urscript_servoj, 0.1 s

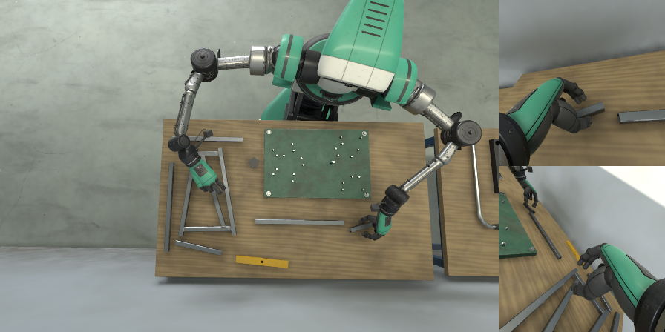R joints 94 80 -69 86 134 -58 -54, 584 -359 166, 27 32 -91, 58 70 42, 40, tips 15 19 124, 24 74 125, 6 74 125, -10 40 66, -21 39 59. L joints 97 70 -88 110 51 -55 89, 622 274 40, 24 -34 -91, -87 -49 -5, 36, tips 15 -21 125, 23 -73 126, 6 -72 126, -10 -40 66, -21 -39 60. Torso joints 153. Base. Camera 616 -229 1200, -12 -2 -99, -22 97 0
servoj([1.6451, 1.3955, -1.2001, 1.4978, 2.3410, -1.0207, -0.9448]) # right
rq_move(149) # right
set_thumb([0.015, 0.019, 0.124]) # right
set_index([0.024, 0.074, 0.125]) # right
set_middle([0.006, 0.074, 0.125]) # right
set_ring([-0.010, 0.040, 0.066]) # right
set_little([-0.021, 0.039, 0.059]) # right
servoj([1.6999, 1.2264, -1.5317, 1.9133, 0.8889, -0.9542, 1.5520]) # left
rq_move(159) # left
set_thumb([0.015, -0.021, 0.125]) # left
set_index([0.023, -0.073, 0.126]) # left
set_middle([0.006, -0.072, 0.126]) # left
set_ring([-0.010, -0.040, 0.066]) # left
set_little([-0.021, -0.039, 0.060]) # left
set_torso([0.153])
set_base([0.000, 0.000, 0.0000])

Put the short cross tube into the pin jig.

servoj([1.6451, 1.3966, -1.1999, 1.4990, 2.3414, -1.0206, -0.9447]) # right
rq_move(148) # right
set_thumb([0.015, 0.018, 0.124]) # right
set_index([0.024, 0.075, 0.125]) # right
set_middle([0.006, 0.075, 0.125]) # right
set_ring([-0.010, 0.041, 0.065]) # right
set_little([-0.021, 0.039, 0.060]) # right
servoj([1.6678, 1.2201, -1.5509, 1.9016, 0.8427, -0.9185, 1.5831]) # left
rq_move(160) # left
